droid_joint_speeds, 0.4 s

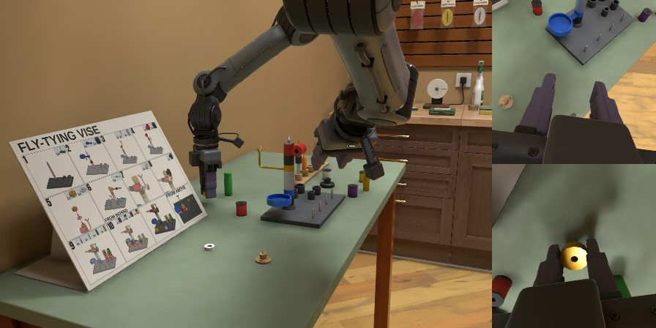R joints 46 12 -64 28 -54 -29 46, 528 -214 36, 1 0 -100, 64 -76 1, 29. L joints 19 53 -108 125 29 -26 18, 173 36 198, 38 -67 -64, -87 -49 0, 42. Torso joints 706. Base. Camera 58 954 424, 29 -93 -24, -96 -29 -3

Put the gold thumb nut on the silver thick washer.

[0.05, 0.53, -0.08, 1.20, -0.61, -0.14, 0.32, 1.00, 0.00, 0.00, 0.00, 0.00, 0.00, 0.00, 0.00, 0.56, 0.000, 0.000, 0.000, 0.000]
